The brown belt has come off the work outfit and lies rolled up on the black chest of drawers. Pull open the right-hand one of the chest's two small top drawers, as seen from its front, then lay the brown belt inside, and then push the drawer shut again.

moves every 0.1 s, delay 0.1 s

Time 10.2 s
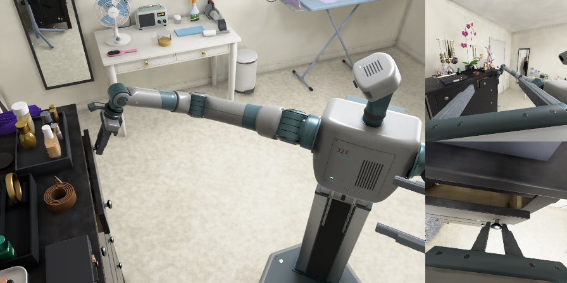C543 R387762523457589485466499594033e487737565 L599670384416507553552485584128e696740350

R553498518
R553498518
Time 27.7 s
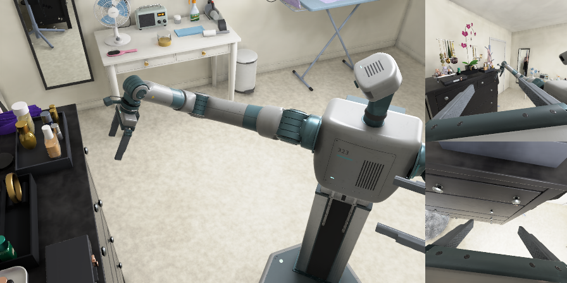C543 R406748512460590485465500594128e487737565 L599670384416507553552485584128e696740350

hold
hold
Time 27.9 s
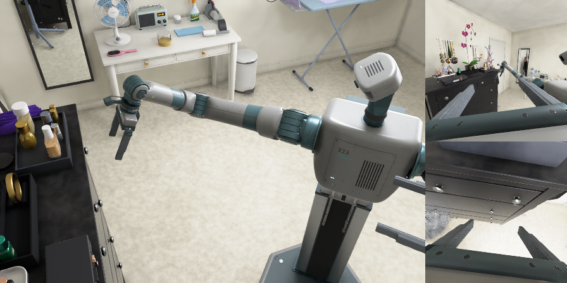C543 R407748512460591485465500594128e487737565 L599670384416507553552485584128e696740350

hold
R502498501
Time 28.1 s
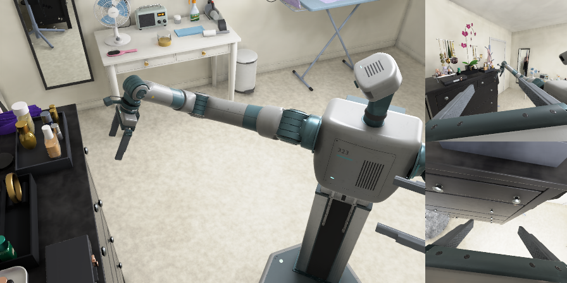C543 R406748512460591486465500594128e487737565 L599670384416507553552485584128e696740350

hold
hold
